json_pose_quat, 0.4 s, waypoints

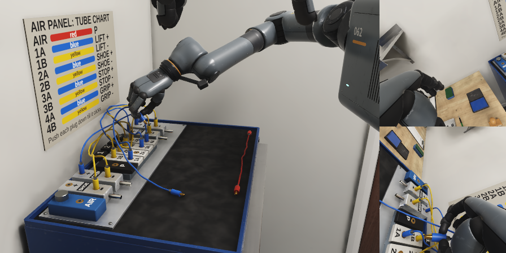R 610 -238 149, 44 -14 -89, 63 75 19, 0, tips 16 35 108, 25 57 109, 6 45 64, -14 43 57. L 421 331 441, 0 0 -100, -100 0 0, 96, tips 17 13 122, 29 -106 123, 6 -107 125, -18 -107 121. Base. Camera 460 652 453, 1 -94 -35, -100 -1 0
{"right": {"position": [0.610, -0.238, 0.149], "rotation": [0.238, 0.350, 0.906, 0.015], "gripper": 0.000, "thumb": [0.016, 0.035, 0.108], "index": [0.025, 0.057, 0.109], "middle": [0.006, 0.045, 0.064], "ring": [-0.014, 0.043, 0.057]}, "left": {"position": [0.421, 0.331, 0.441], "rotation": [0.000, -0.707, 0.707, -0.002], "gripper": 0.096, "thumb": [0.017, 0.013, 0.122], "index": [0.029, -0.106, 0.123], "middle": [0.006, -0.107, 0.125], "ring": [-0.018, -0.107, 0.121]}, "base": [0.000, 0.000, 0.000]}

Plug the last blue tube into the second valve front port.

{"right": {"position": [0.620, -0.245, 0.114], "rotation": [0.336, 0.499, 0.796, -0.059], "thumb": [0.019, 0.043, 0.104], "index": [0.024, 0.049, 0.105]}}
